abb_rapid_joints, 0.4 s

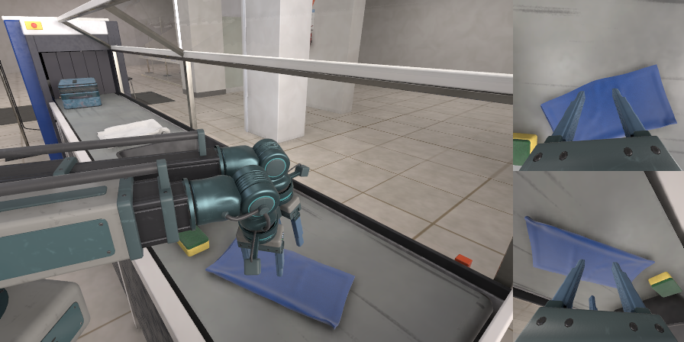R joints 62 28 3 15 -79 -57, 329 -561 82, 32 -4 -95, 11 99 0, 52. L joints -65 185 221 -9 -74 -150, 447 -609 81, 25 -19 -95, -59 -81 1, 52. Torso joints 569. Camera -139 -611 529, 90 13 -42, 13 -99 -1
T_ROB_R: MoveAbsJ [62.0,28.4,2.9,15.5,-79.4,-57.2], vmax, fine, tool0;
T_ROB_R: g_MoveTo 52.3;
T_ROB_L: MoveAbsJ [-65.3,185.0,221.3,-8.7,-74.0,-149.7], vmax, fine, tool0;
T_ROB_L: g_MoveTo 52.4;
Set_torso [569.1];

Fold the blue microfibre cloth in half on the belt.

Set_torso [522.0];
